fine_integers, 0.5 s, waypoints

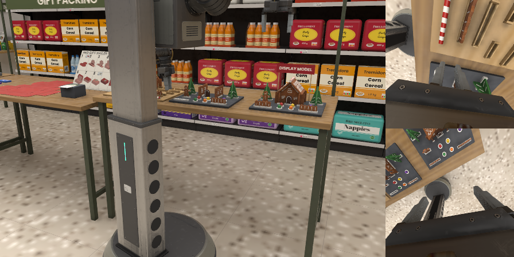R 422 -341 1246, 0 0 -100, 0 -100 0, 110. L 365 272 922, 3 -9 -100, 97 26 0, 24. Base. Camera -988 -1056 1285, 73 62 -31, 65 -76 0
42220,-34133,124560,-31413,12,4,11000,36530,27236,92205,18617,24338,-866,2410,0,0,0

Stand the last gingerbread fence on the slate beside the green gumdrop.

42230,-34163,124538,-31418,14,1,11000,35405,36300,91966,19061,24916,-56,2410,7,1,-2
